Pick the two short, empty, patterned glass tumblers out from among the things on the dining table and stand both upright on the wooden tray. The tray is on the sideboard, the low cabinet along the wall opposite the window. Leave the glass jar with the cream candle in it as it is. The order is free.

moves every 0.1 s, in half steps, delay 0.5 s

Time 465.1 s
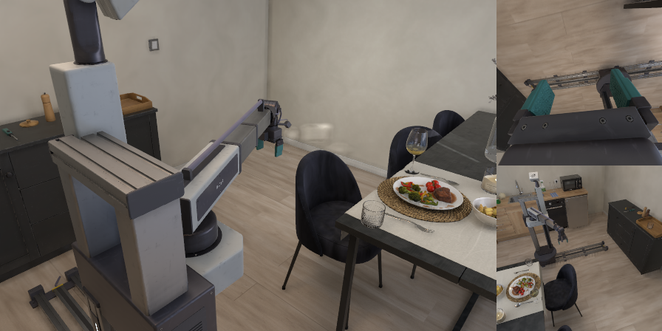C525 R525661617498600499572501431094e517611594

R589500432
R591500432
R591500432
R591500434
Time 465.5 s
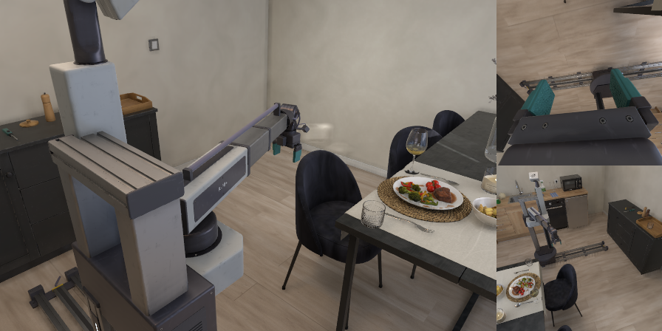C525 R545661602498600499572501431094e535611579

R591500434
R591500432
R591500432
R591500432
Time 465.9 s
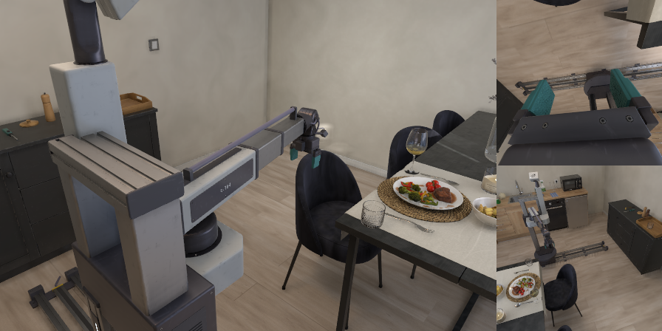C525 R562661589498600499572501431094e550611568

R593500432
R593500430
R593500430
R591500434
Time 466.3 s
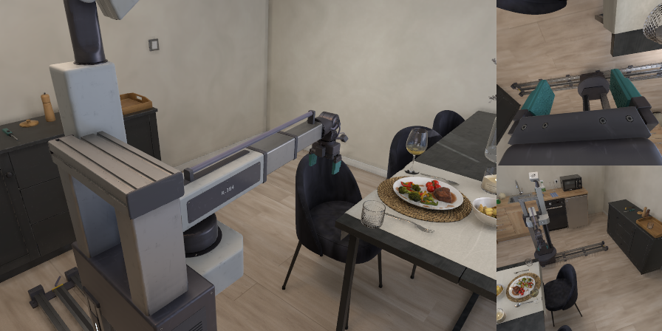C525 R579661576498600499572501431094e565611557

R582500439
R572500447
R559500456
R546500467
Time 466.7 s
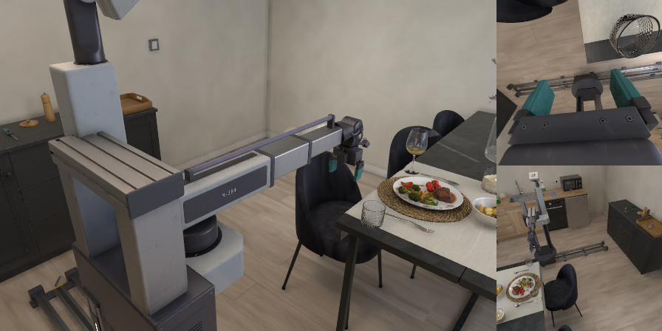C525 R597661562498600499572501431094e581611545

R532500478
R519500485
hold
hold
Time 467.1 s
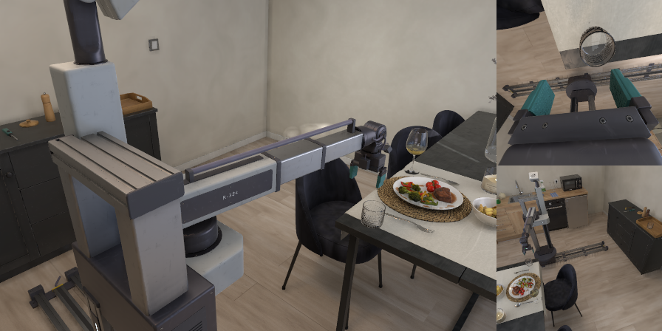C525 R612661551498600499572501431094e593611537

R500500500
hold
hold
R500504500
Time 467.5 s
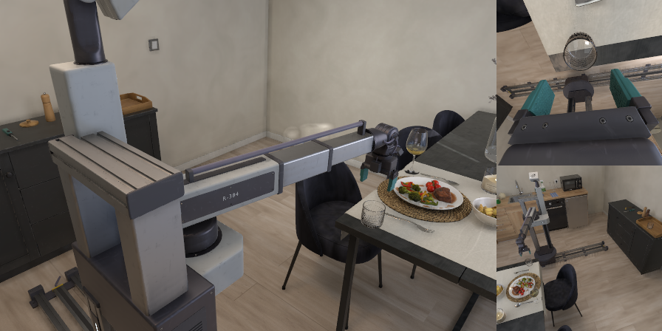C525 R618661547498600499572500431094e598611534

R500512500e500512500
R500528500e500526500
R500542500e500540500
R500556502e500548500
R500566502e500550500
R500566500e500550500
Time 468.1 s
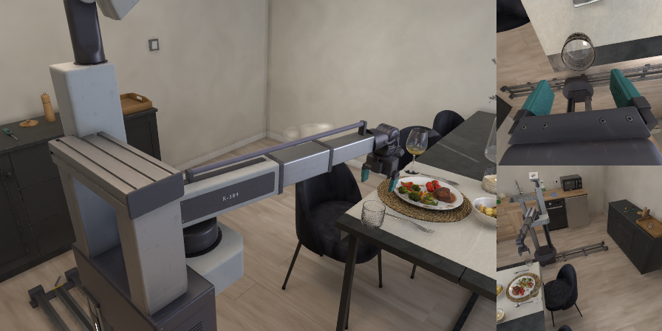C525 R618661547499600499572500431094e598611534

R500562500e500550500
R500564500e500550500
R500564500e500550500
R500564500e500550500
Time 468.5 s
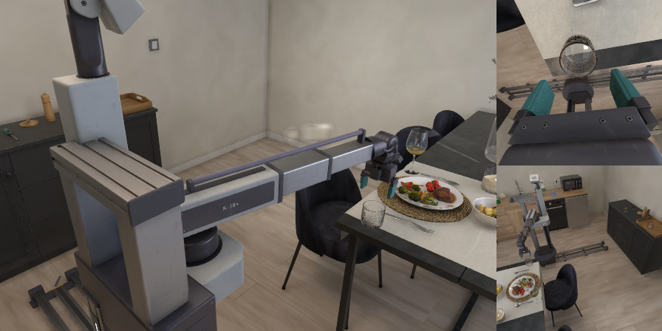C525 R618670547499600499572500431094e598620534

R500562500e500550500
R500562500e500550500
R500560500e500550500
R500552500e500550500
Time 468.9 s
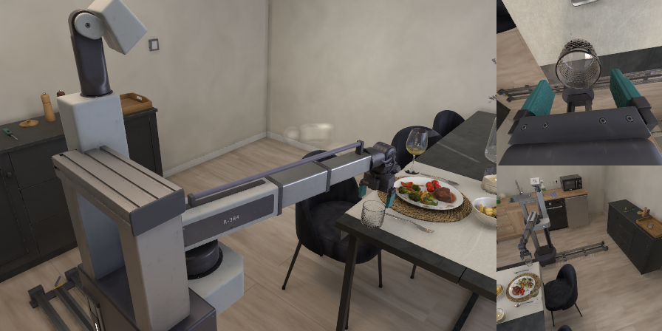C525 R618679547499600499572500431094e598628534

R500538500e500538500
hold
hold
hold
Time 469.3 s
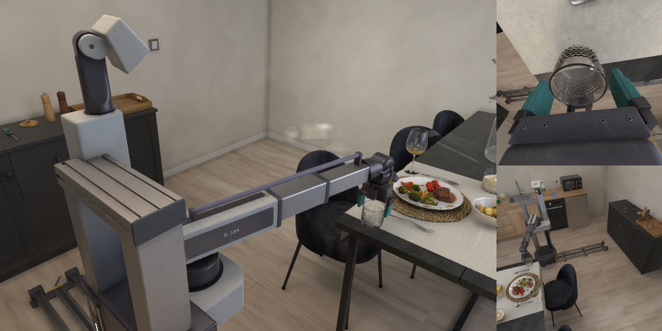C525 R618689547499600499572500431094e598638534

hold
R500500500500500500460
R500500500500500500460
R500500500500500500460
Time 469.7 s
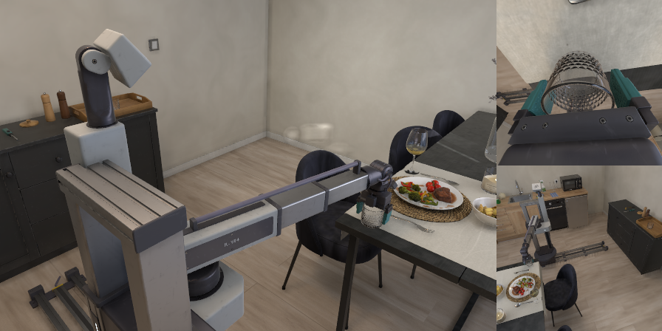C525 R618695547499600499572500431094e598645534

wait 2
R500500500500500500460
R500500500500500500490
R500500500500500500490
R500500500500500500490
hold
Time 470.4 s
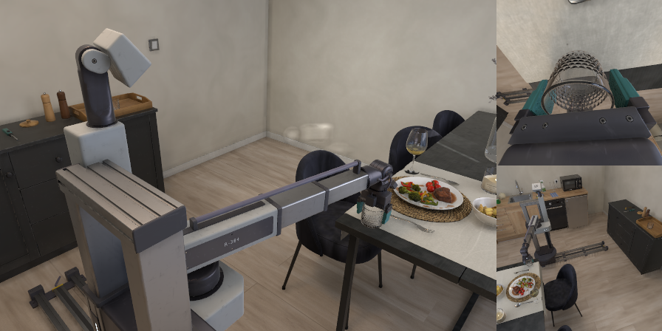C525 R618695547499600499572500431082e598645534

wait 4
R500492500e500492500
R500480500e500480500
R500464500e500464500
R500450500e500456500
R500438500e500450500
R500434500e500448500
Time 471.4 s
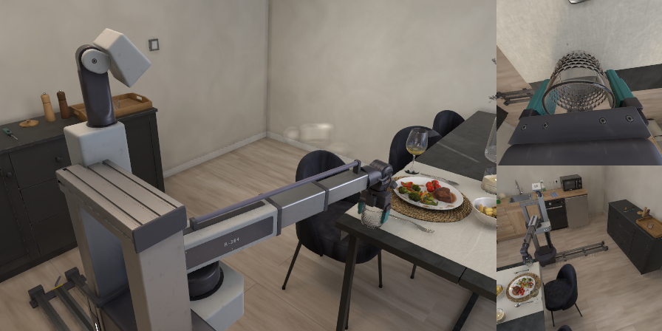C525 R618695547499600499572500431081e597645534

R500434500e500450500
R500436500e500450500
R500436500e500450500
R500434500e500450500
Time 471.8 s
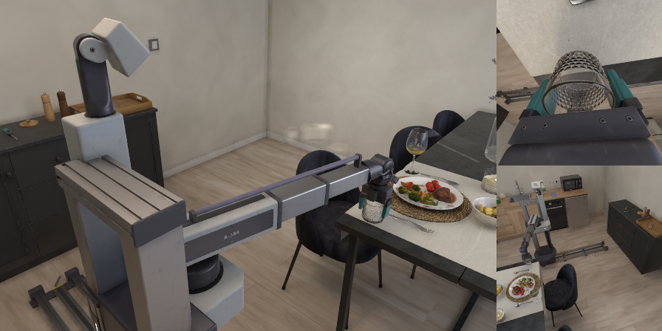C525 R618687547499600499572500431081e598637534

R500434500e500450500
R500436500e500450500
R500436500e500450500
R500436500e500450500
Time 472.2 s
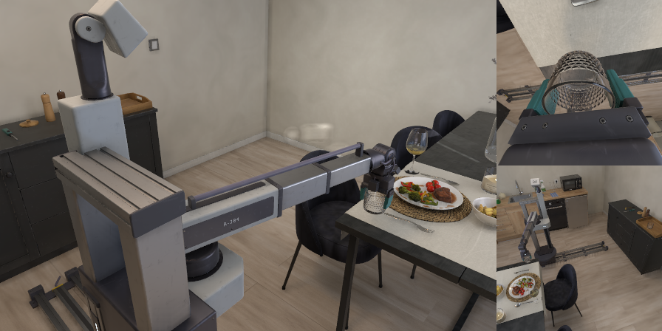C525 R618677547499600499572500431081e598627534

R500440500e500450500
R500448500e500450500
R500466500e500466500
R500484500
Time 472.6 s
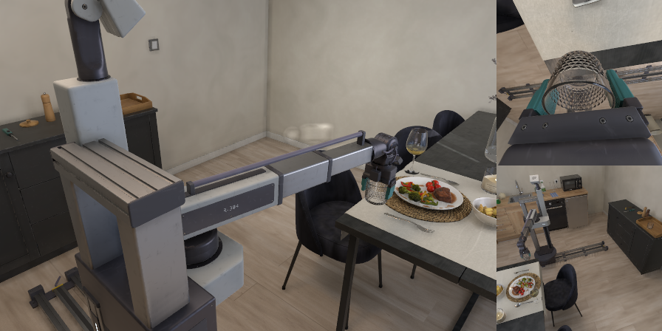C525 R618668547499600499572500431081e598619534

hold
hold
B500501500
B500504500
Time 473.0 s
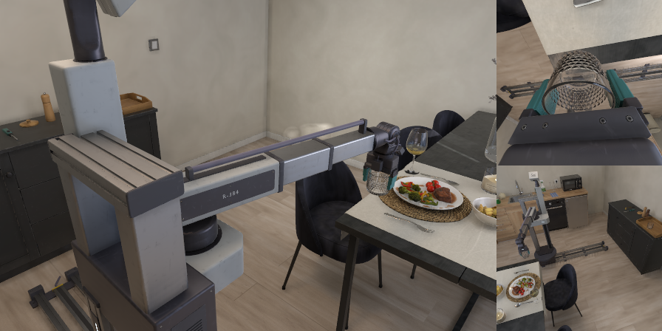C525 R618658547499600499572500431081e598609534

B500508500
R498500500 B500512500
B500517500
B500522500
B500527500
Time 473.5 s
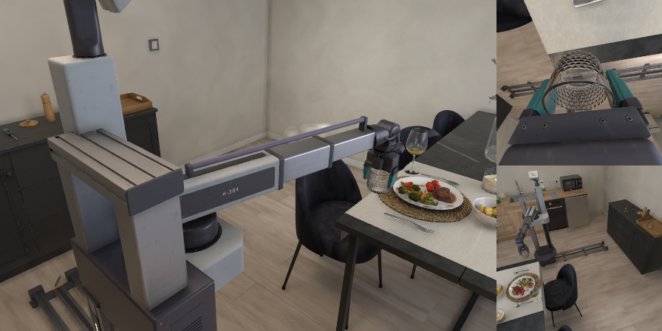C525 R618657547499600499572500431081e597607534

B500532500
B500536500
B500540500
B500543500
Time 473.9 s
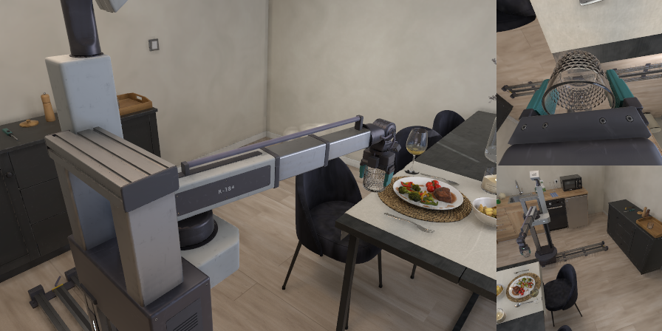C525 R614657551499600499572500431081e592607539

B500547500
B500551500
B500555500
B501558500
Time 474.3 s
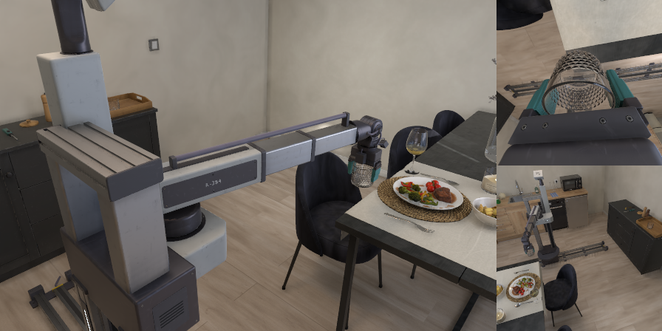C525 R605657559499600499572500431081e585607546

B501562500
B500565500
B499568500
B500568500
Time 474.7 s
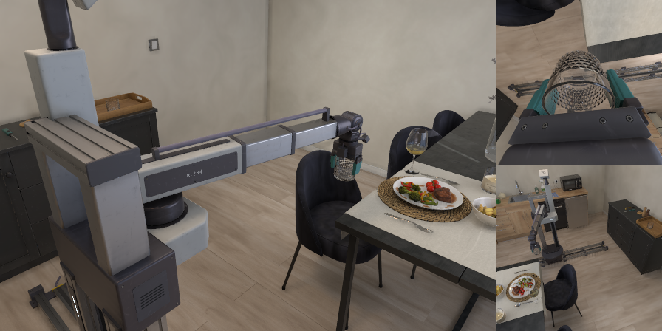C525 R589657574499600499572500431081e566607563

B501570500
B500573500
B500575500
B500576500
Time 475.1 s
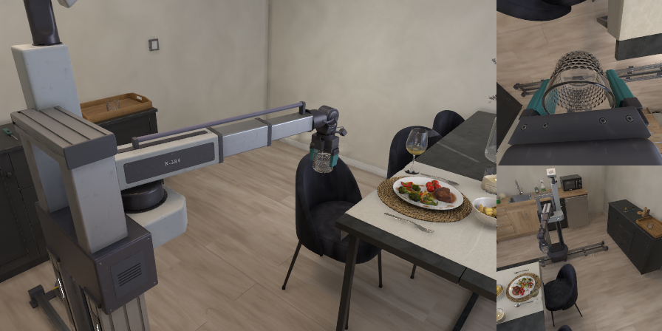C525 R570657592499600499572500431081e546607582

B500576500
B500578500
B500578500
B500578500
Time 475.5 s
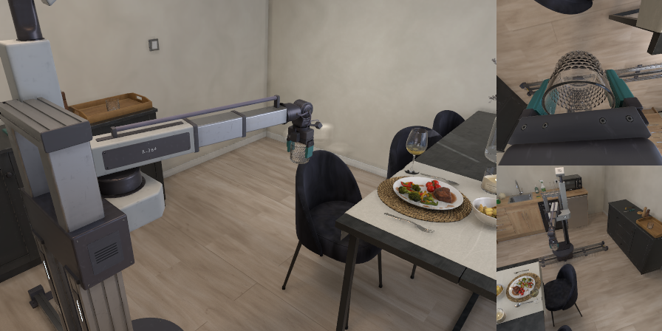C525 R548657613499600499572500431081e524607603

B501578500
B501577500
B500576500
B499575500
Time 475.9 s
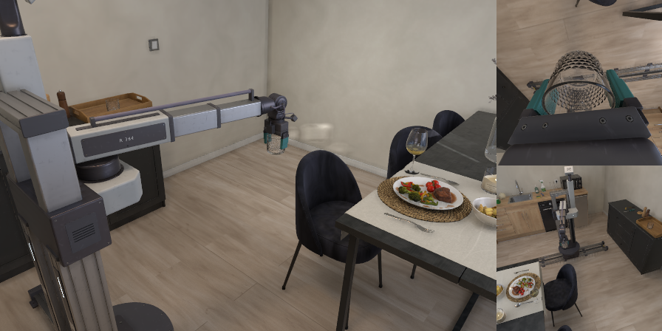C525 R524657635499600499572500431081e501607625

B500573500
B501573500
B500571500
B500569500
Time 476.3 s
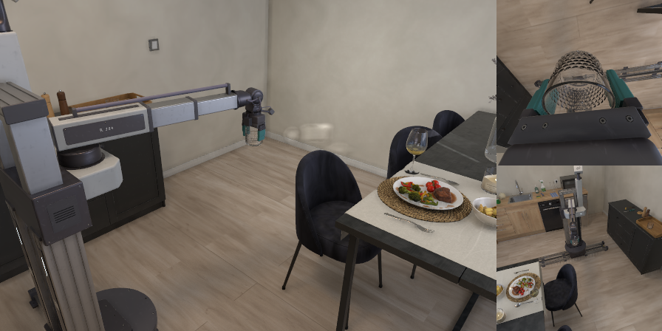C525 R503657655499600499572500431081e483607642

B500566500
B500563500
B500560500
B500558500
